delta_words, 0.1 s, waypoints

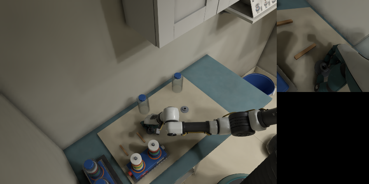R -61 1096 541, -9 98 -15, -85 0 53, 24, tips 16 20 107, 16 74 108, 6 44 74, -10 40 66, -22 40 59. Base. Camera 1965, -9 80 60, 99 12 0

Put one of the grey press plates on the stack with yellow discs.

R right 0 tipaway 0 close 4t500502500i500496500m500500500r500500500l500500500 B500500500
